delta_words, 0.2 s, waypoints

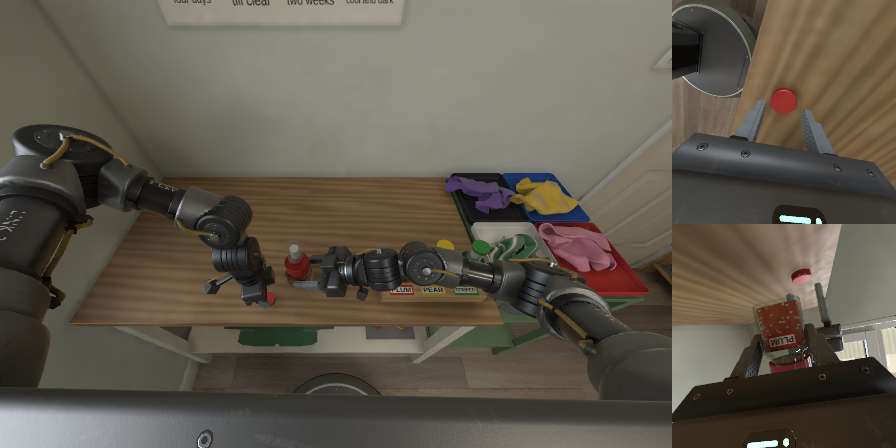R -83 561 287, -88 44 19, -21 0 -98, 58. L -191 636 261, 5 100 1, -21 0 98, 50. Base. Camera 679, 0 79 62, 100 0 0

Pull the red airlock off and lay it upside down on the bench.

R up 1 near 1 tipaway 0 close 13 L right 1 up 32 tipaway 2 tipright 12 open 4 B500500500
